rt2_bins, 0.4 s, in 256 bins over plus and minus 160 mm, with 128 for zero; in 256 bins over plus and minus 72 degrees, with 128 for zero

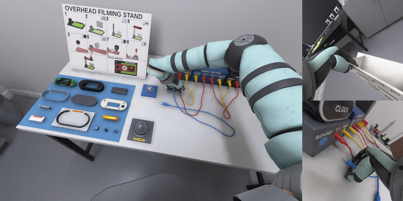R 539 -263 798, 15 -7 -99, -40 -92 0, 11, tips 15 23 91, 14 56 91, 6 36 63. L -127 632 767, 0 -1 -100, 0 -100 1, 0, tips -2 -44 99, 17 -34 99, 4 -49 106. Base. Head -14 46. Camera 153 -18 1322, 55 -17 -82, -24 -97 4

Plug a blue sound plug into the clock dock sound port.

0 128 128 128 128 128 128 241 128 132 128 128 125 128 128 128 128 128 128 128 128 128 128 255 128 128 128 128 128 128 128 128 128 128 128 128 128 128
